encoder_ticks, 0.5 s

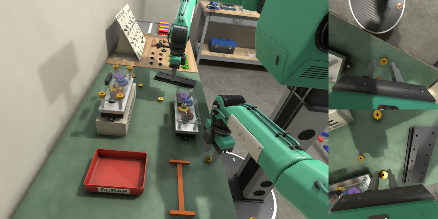R joints 89 45 -117 122 73 -67 -92, 444 -189 99, 0 0 -100, -13 -99 0, 25. L joints 50 60 -93 136 48 -79 98, 310 232 39, -1 0 -100, -30 95 0, 42. Torso joints 712. Base. Camera 519 657 552, -5 -79 -62, -99 -2 10
3058,2560,718,3435,2883,1283,1002,25,2615,2728,986,3594,2597,1145,3166,42,712,0,0,2048

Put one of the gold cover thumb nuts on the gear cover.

3083,2532,716,3486,2888,1267,838,0,2616,2728,986,3594,2597,1145,3166,42,712,0,0,2048
